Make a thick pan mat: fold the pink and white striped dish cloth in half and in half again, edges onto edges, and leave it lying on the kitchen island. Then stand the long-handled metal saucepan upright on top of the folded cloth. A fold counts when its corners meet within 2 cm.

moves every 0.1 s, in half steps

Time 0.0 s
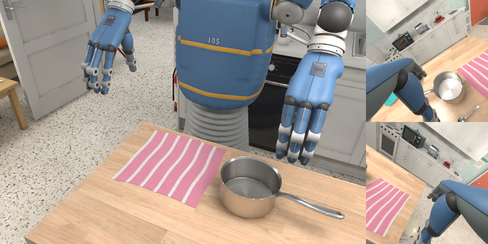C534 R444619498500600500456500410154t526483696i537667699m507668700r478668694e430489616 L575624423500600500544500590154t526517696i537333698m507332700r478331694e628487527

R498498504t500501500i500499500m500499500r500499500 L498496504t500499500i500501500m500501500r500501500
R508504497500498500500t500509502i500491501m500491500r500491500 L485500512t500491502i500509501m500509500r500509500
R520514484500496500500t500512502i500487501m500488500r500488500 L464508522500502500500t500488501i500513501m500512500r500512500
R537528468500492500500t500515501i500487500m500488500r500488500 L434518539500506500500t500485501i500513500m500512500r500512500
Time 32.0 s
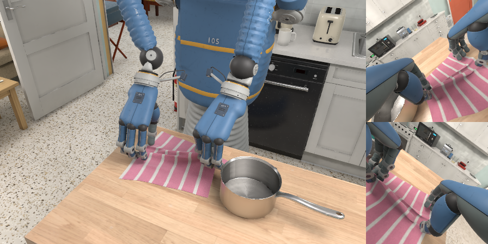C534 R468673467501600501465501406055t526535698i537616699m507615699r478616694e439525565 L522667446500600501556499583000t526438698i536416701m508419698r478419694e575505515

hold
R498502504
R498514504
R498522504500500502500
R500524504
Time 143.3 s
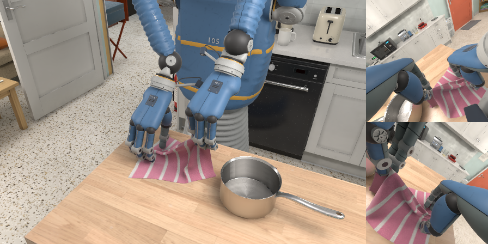C534 R477676468500600500448500415056t526534698i537615699m507616700r478616694e452526558 L516649448500600501556499583000t525437698i537416701m508419699r478419694e576494526

Ri500501500m500499499
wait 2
Rm500501500
Ri500500501m500501501
hold
Ri501500501
hold
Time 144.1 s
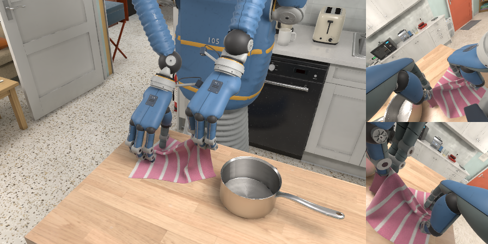C534 R477676468500600500448500415056t526534698i537615700m507616700r478616694e452526558 L516649448500600501556499583000t525437698i537416701m508419699r478419694e576494526

hold
Ri500501500
hold
hold
Ri500502500
hold
hold
hold
Ri500501500
hold
hold
Rt500499500
Rm500500499
hold
hold
hold
Rm500500501
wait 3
Rt500499501
hold
hold
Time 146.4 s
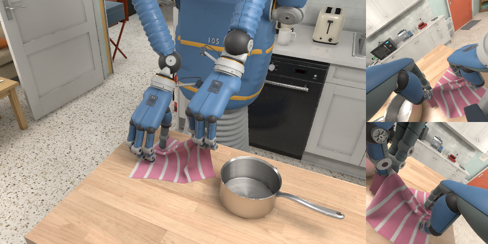C534 R477676468500600500448500415056t526534698i537616700m507616700r478616694e452526558 L516649448500600501556499583000t525437698i537416701m508419699r478419694e576494526

hold
Rt500499500
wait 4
Rt500499499
hold
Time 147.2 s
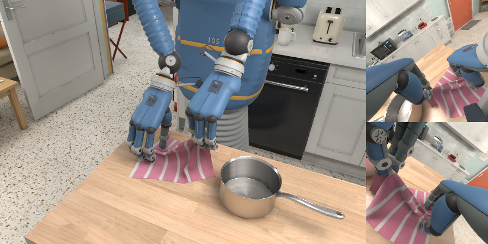C534 R477676468500600500448500415056t526534698i537616700m507616700r478616694e452526558 L516649448500600501556499583000t525437698i537416701m508419699r478419694e576494526

hold
Rm499500499
hold
Rt500501501
Rm500500501
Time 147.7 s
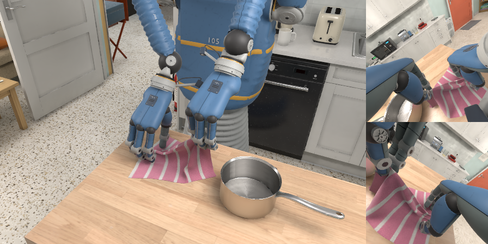C534 R477676468500600500448500415056t526534698i537616700m506616699r478616694e452526558 L516649448500600501556499583000t525437698i537416701m508419699r478419694e576494526

Rm501500501
hold
Ri499500501
hold
Rt500500499
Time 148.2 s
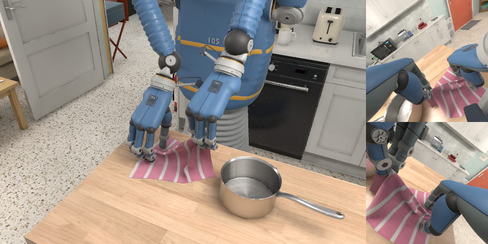C534 R477676468500600500448500415056t526534698i536616700m507616700r478616694e452526558 L516649448500600501556499583000t525437698i537416701m508419699r478419694e576494526

R500502504
Ri500500499
hold
Ri501501500
Rt500500501
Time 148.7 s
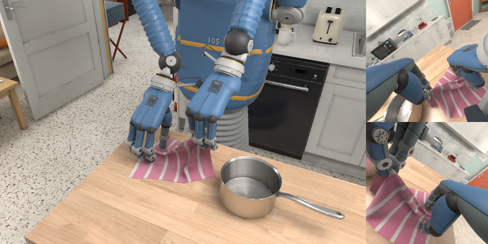C534 R477676468500600500448500415056t526534698i537616700m507616700r478616694e452527558 L516649448500600501556499583000t525437698i537416701m508419699r478419694e576494526

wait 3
Rt500499500
hold
hold
Rt500490500i500510500m500508500r500508500
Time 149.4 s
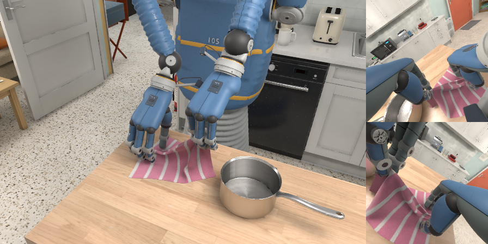C534 R477676468500600500448500415056t526534698i537616700m507616700r478616694e452526558 L516649448500600501556499583000t525437698i537416701m508419699r478419694e576494526

R500502504t500481499i500519499m500515500r500515500
Rt500480499i500520499m500514500
Rt500488499i500514499m500510500
R500502504t500499500i500502500m500507500
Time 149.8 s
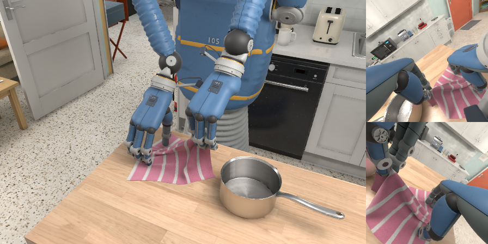C534 R477677468500600500448500415093t526514697i537637699m507630699r478631694e452527558 L516649448500600501556499583000t525437698i537416701m508419699r478419694e576494526

Rt500504501i500495501
Rt500506501i500498501m500502501r500497500
R498502504t501510500i500497500m500498500
Rt501515499i500495500m500495500
